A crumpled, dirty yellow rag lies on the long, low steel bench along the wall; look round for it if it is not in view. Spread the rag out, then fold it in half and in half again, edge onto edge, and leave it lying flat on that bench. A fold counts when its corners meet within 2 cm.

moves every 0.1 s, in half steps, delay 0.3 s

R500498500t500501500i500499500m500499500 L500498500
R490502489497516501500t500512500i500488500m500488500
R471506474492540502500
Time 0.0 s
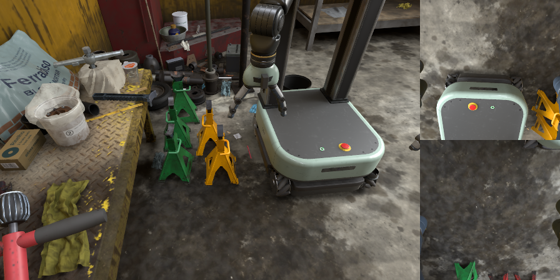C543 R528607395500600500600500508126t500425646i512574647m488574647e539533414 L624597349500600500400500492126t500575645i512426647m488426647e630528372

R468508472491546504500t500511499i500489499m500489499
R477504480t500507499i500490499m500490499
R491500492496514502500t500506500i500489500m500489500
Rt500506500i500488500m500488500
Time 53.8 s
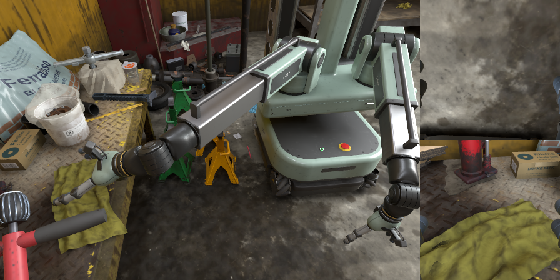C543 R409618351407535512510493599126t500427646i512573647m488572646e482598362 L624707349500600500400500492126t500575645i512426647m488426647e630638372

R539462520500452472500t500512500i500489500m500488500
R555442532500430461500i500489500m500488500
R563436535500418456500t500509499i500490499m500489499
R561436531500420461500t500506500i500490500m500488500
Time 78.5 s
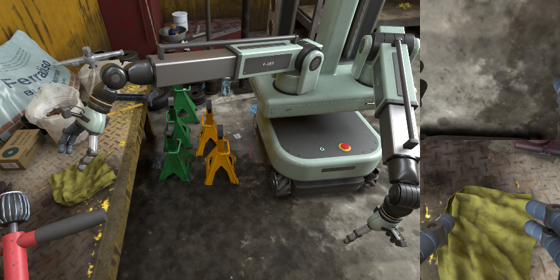C543 R401620368449569449426495568071t500455645i512543646m488544647e455581410 L624707349500600500400500492126t500575645i512426647m488426647e630638372

R500584500
R500570500
R502552501
R502530501
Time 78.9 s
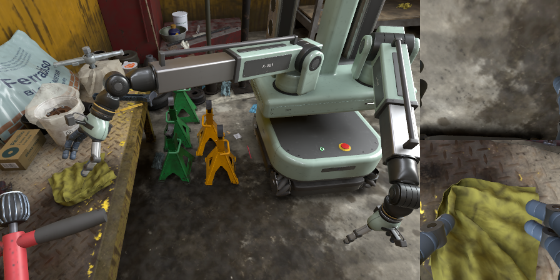C543 R401628368448569450427495568071t500455645i512543646m488544647e455588410 L624707349500600500400500492126t500575645i512426647m488426647e630638372

hold
hold
hold
R516502493499512497500
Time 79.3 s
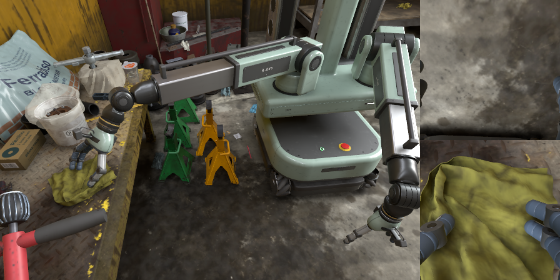C543 R401638368448569450427495568071t500455645i512543646m488544647e455597410 L624707349500600500400500492126t500575645i512426647m488426647e630638372

R529502487499524497500
R539502481499532497500
R543500479498536499500
R544500477498536499500m500496500
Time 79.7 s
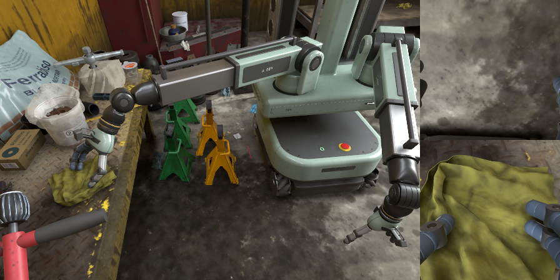C543 R401638368447569450428495569072t500455645i512543646m488545647e456597410 L624707349500600500400500492126t500575645i512426647m488426647e630638372

R545502478500536500500
R544502477500536500500m500495499
R544502477498538499500m500495500
R544500477498538499500m500495500
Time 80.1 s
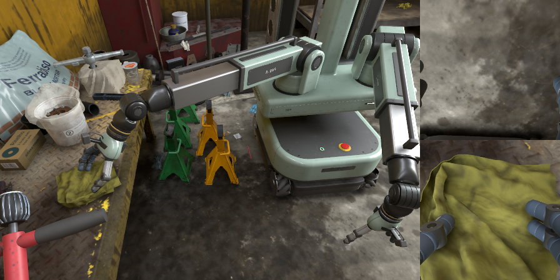C543 R408638365439569461442495581073t500455645i512544646m488547647e466597402 L624707349500600500400500492126t500575645i512426647m488426647e630638372

R542498480498536499500
R530486485498526499500m500495500
R517470491
R506444497m500499500
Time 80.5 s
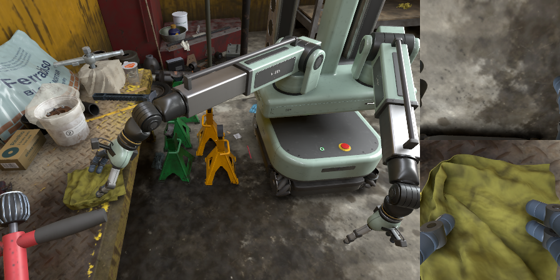C543 R414638362432569474460495592072t500455645i512544646m488545646e475597393 L624707349500600500400500492126t500575645i512426647m488426647e630638372

R503422499500502500500m500502500
R502408501m500503500
R500404500
R501428498
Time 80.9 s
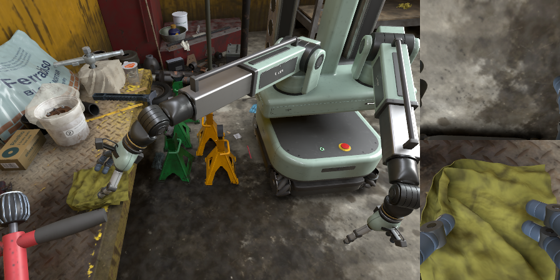C543 R418634360430569481471496596070t500455645i512544646m488541646e479594388 L624707349500600500400500492126t500575645i512426647m488426647e630638372

hold
hold
hold
hold
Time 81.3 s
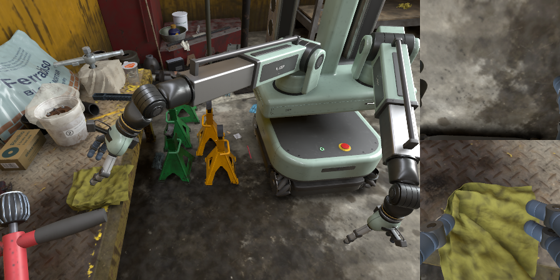C543 R418620360430569482471496596071t500455645i512544646m488543646e479582387 L624707349500600500400500492126t500575645i512426647m488426647e630638372

R529502489524470523500t500506500i500494500m500494500
R558508480546438543500t500512500i500488500m500488500
R577512475562418557500t500512500i500488500m500488500
R577514480564414561500t500503500i500498500m500498500
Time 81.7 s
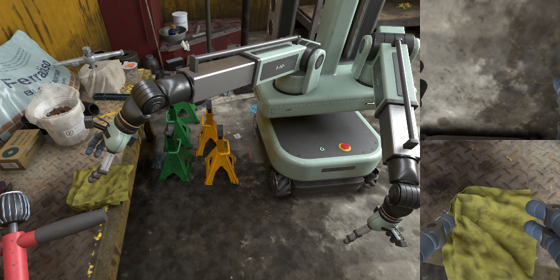C543 R418619360430569482471496596071t500455645i512544646m488543646e479580387 L624707349500600500400500492126t500575645i512426647m488426647e630638372

R572514484564416561500t500511498i500491499m500491499
R569518489562416560500t500504499i500497500m500497500
R567520493563416558500t500514497i500489498m500490498
R561524494562418557500t500503500i500498500m500498500
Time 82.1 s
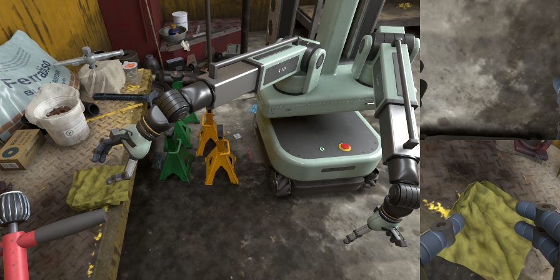C543 R428620356422556471444458571050t500466646i512533646m488533646e493589391 L624707349500600500400500492126t500575645i512426647m488426647e630638372

R544536496558424555500t500497501i500501501m500501501
R525552496551430551500
R505578499543442541500
R493594496535452535500
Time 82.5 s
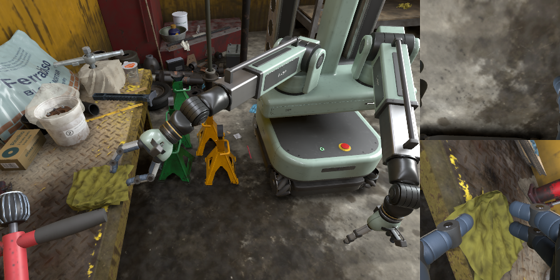C543 R439624354425544451442421519033t500476644i512526645m488526645e503598401 L624707349500600500400500492126t500575645i512426647m488426647e630638372

R480584495525468524500m500501500
R472562493514480515500
R463536492
R461520491503496502500
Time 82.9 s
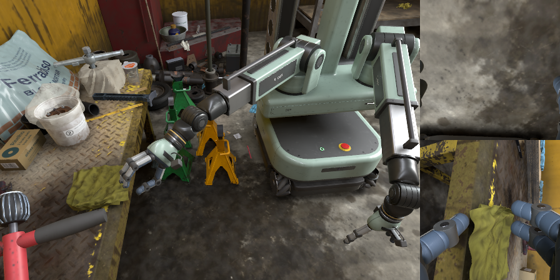C543 R442635353434540437464409479043t500470645i512529647m488529647e501609408 L624707349500600500400500492126t500575645i512426647m488426647e630638372

R469510493
hold
hold
hold
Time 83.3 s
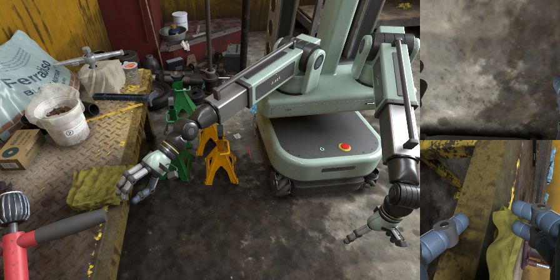C543 R437644351437540434473408471043t500469645i512529647m488530647e494616408 L624707349500600500400500492126t500575645i512426647m488426647e630638372

hold
R501484498
R500470496
R501460494
R500458496
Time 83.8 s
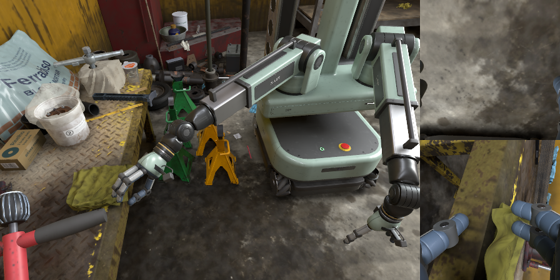C543 R434645351437541434472409470043t500469645i512529647m488530647e492616407 L624707349500600500400500492126t500575645i512426647m488426647e630638372

R501460498
R500464500
R496468500
R492474498
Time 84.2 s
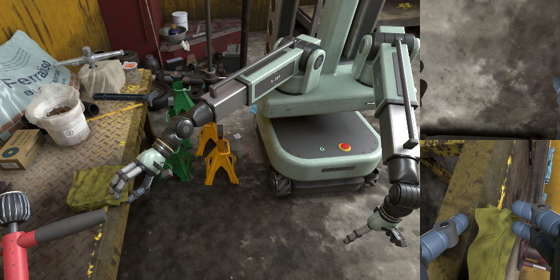C543 R434640350437541434472409470043t500469645i512529647m488530647e492612406 L624707349500600500400500492126t500575645i512426647m488426647e630638372

hold
R496490500
hold
R500496500
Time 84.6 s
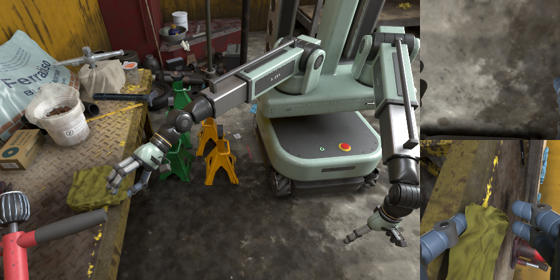C543 R434634350437541434472409470043t500469645i512529647m488530647e492608406 L624707349500600500400500492126t500575645i512426647m488426647e630638372

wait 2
R498498499t500504500i500495500m500495500
R493500500
R490500501t500504500i500495500m500495500
R490500501t500504500i500494500m500495500
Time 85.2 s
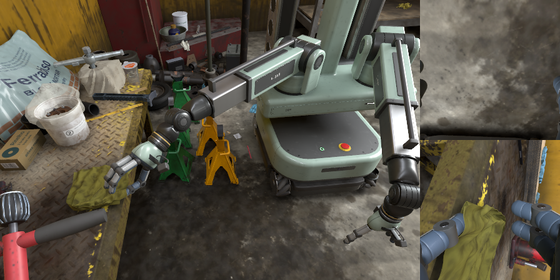C543 R433634350437541434472409470043t500469645i512529647m488530647e491607406 L624707349500600500400500492126t500575645i512426647m488426647e630638372

R495500501t500504500i500495500m500495500
R499502502t500504500i500494500m500495500
R502504501t500504500i500494500m500495500
R503506502t500504500i500494500m500495500
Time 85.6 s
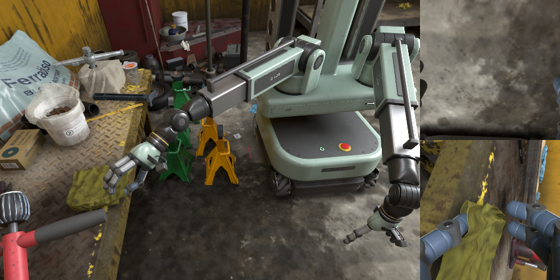C543 R432634350437541434472409470033t500474645i512524647m488525647e490608406 L624707349500600500400500492126t500575645i512426647m488426647e630638372

R503506502t500504501i500494500m500495500
R503506502t500504501i500494500m500495500
R503506502t500504500i500494500m500495500
R503506502t500506500i500494500m500495500
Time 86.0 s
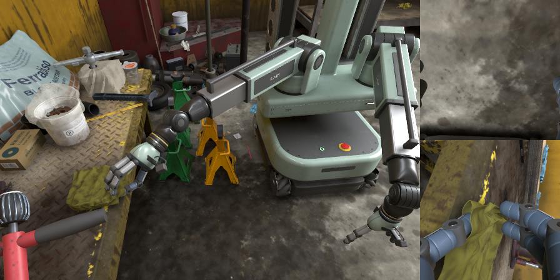C543 R432635350437541434472409470022t500479645i512517647m488519647e490608406 L624707349500600500400500492126t500575645i512426647m488426647e630638372

R502504504t500506500i500494500m500495500
R502504504t500505500i500494500m500495500
R502504504t500506500i500494500m500495500
R503504502t500506500i500494500m500495500
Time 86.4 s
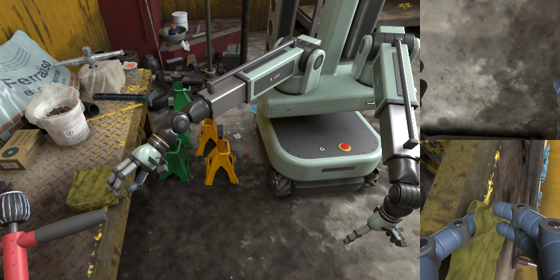C543 R432636351437541434472409470011t500484646i512510647m488513647e490610407 L624707349500600500400500492126t500575645i512426647m488426647e630638372

R502502501t500506500i500495500m500495500
Rt500506500m500494500
Rt500507499i500496499m500494500
Rt500506497i500493497m500496498
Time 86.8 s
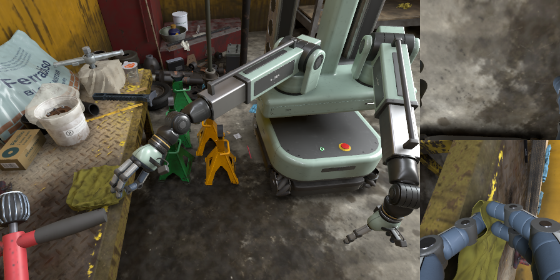C543 R432637351437541434472409470000t500491646i512504647m488508647e491610407 L624707349500600500400500492126t500575645i512426647m488426647e630638372

Rt500515493i500487494m500490495
Rt500522487i500481490m500484491
Rt500524486i500480489m500482491
Rm500483491
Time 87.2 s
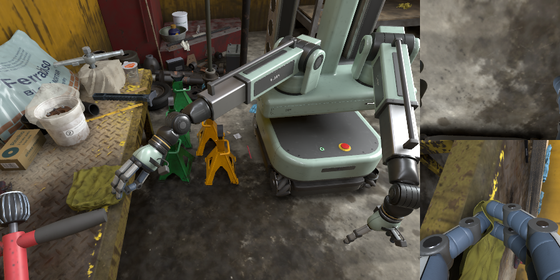C543 R432638351437541434472409470000t500493647i512504649m488504648e491611407 L624707349500600500400500492126t500575645i512426647m488426647e630638372

hold
hold
hold
hold
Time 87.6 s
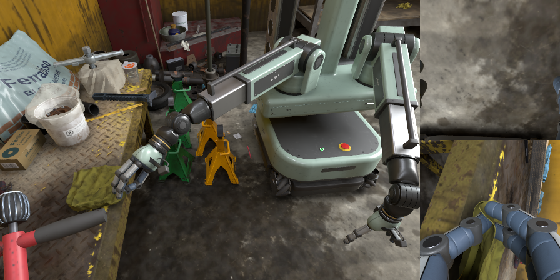C543 R432638351437541434472409470000t500495646i512503648m488503647e491611407 L624707349500600500400500492126t500575645i512426647m488426647e630638372

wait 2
R499484502489504491500
R495466504477512480500
R485444510458522464500
R478432515444530449500
